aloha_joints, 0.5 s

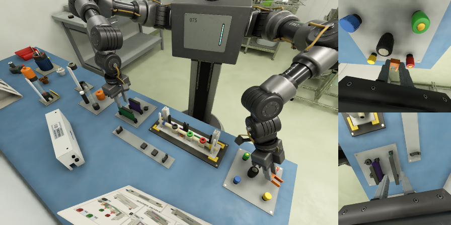R joints 117 34 -122 104 -69 18 -99, 527 -285 119, 0 0 -100, 97 -26 0, 30. L joints 106 22 -131 85 -72 -8 32, 635 355 51, 25 43 -87, -87 50 0, 24. Torso joints 705. Base. Camera 959 118 623, -63 -26 -73, -33 94 -4
[1.847, 0.375, -2.293, 1.477, -1.249, -0.132, 0.554, 0.21, 2.041, 0.601, -2.137, 1.816, -1.201, 0.306, -1.722, 0.27, 0.705, 0.000, 0.000, 0.000]

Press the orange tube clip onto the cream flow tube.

[1.938, 0.507, -2.139, 1.466, -1.311, 0.233, 0.591, 0.12, 2.039, 0.601, -2.137, 1.816, -1.200, 0.304, -1.721, 0.27, 0.705, 0.000, 0.000, 0.000]
